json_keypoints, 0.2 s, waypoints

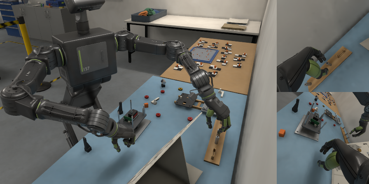R 505 -107 58, 0 0 -100, -8 100 0, 30, tips 15 25 125, 24 70 125, 7 70 126, -10 40 66, -21 39 60. L 692 248 88, 0 0 -100, -97 -23 0, 27, tips 15 -26 124, 24 -68 125, 6 -68 125, -10 -40 66, -22 -39 59. Base. Camera 1047 -435 673, -69 53 -50, 61 79 -2
{"right": {"points": [505.1, -107.1, 177.6, 506.8, -131.9, 57.5, 502.6, -82.3, 57.6], "thumb": [14.6, 24.8, 124.8], "index": [23.8, 69.6, 125.4], "middle": [6.5, 69.7, 125.7], "ring": [-9.8, 40.3, 65.8], "little": [-21.4, 39.3, 59.5]}, "left": {"points": [692.3, 247.6, 208.4, 669.5, 242.4, 88.4, 715.3, 253.1, 88.4], "thumb": [15.1, -25.8, 124.1], "index": [23.8, -67.6, 125.4], "middle": [6.5, -68.1, 125.0], "ring": [-9.9, -40.2, 65.8], "little": [-21.6, -38.8, 59.4]}, "base": [0.0, 0.0, 0.000]}

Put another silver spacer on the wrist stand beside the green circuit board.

{"right": {"points": [505.1, -107.2, 177.7, 506.8, -132.0, 57.7, 502.6, -82.2, 57.7], "thumb": [14.7, 24.6, 124.8], "index": [23.8, 69.7, 125.4], "middle": [6.4, 70.0, 125.6], "ring": [-9.8, 40.5, 65.6], "little": [-21.3, 39.3, 59.0]}, "left": {"points": [699.6, 250.4, 202.0, 677.3, 245.4, 81.9, 723.1, 256.2, 82.2], "thumb": [15.3, -25.5, 123.8], "middle": [6.8, -67.9, 125.0], "ring": [-9.9, -40.2, 65.9], "little": [-20.5, -38.6, 59.5]}, "base": [0.1, 0.1, 0.000]}
